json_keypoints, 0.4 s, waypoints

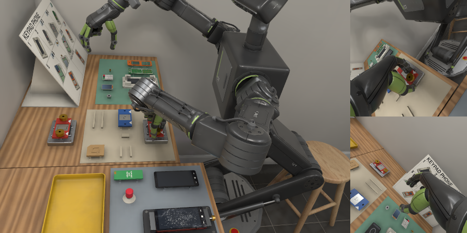R 531 0 221, 0 0 -100, 94 35 0, 62, tips 15 8 124, 24 85 125, 7 85 125, -10 41 66, -21 39 60. L 328 201 46, 0 1 -100, 31 95 1, 40, tips 15 -19 125, 24 -74 125, 7 -74 126, -10 -40 66, -22 -39 60. Camera 374 932 656, -11 -79 -60, -99 4 12
{"right": {"points": [530.7, -0.3, 341.1, 492.1, -14.6, 221.1, 569.4, 14.0, 221.1], "thumb": [15.4, 8.0, 124.1], "index": [23.8, 85.3, 125.3], "middle": [6.5, 85.4, 124.9], "ring": [-10.0, 40.6, 65.9], "little": [-21.4, 39.1, 59.5]}, "left": {"points": [327.8, 200.2, 165.9, 336.9, 229.3, 46.1, 318.3, 172.6, 45.7], "thumb": [14.9, -19.5, 124.5], "index": [23.7, -73.8, 125.0], "middle": [6.6, -74.5, 125.5], "ring": [-9.8, -40.1, 66.5], "little": [-21.6, -39.5, 59.5]}}

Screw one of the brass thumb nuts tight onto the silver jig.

{"right": {"points": [530.9, -0.3, 341.1, 492.1, -14.7, 221.2, 569.7, 14.0, 221.1], "thumb": [15.5, 7.7, 124.1], "index": [23.8, 84.9, 125.3], "middle": [6.5, 85.6, 125.0], "ring": [-10.0, 40.6, 66.0], "little": [-21.1, 39.2, 59.0]}, "left": {"points": [327.2, 201.0, 166.3, 317.0, 229.8, 46.5, 336.0, 173.3, 46.1], "thumb": [14.6, -18.8, 124.5], "ring": [-9.8, -40.0, 66.4], "little": [-21.5, -39.5, 59.6]}}
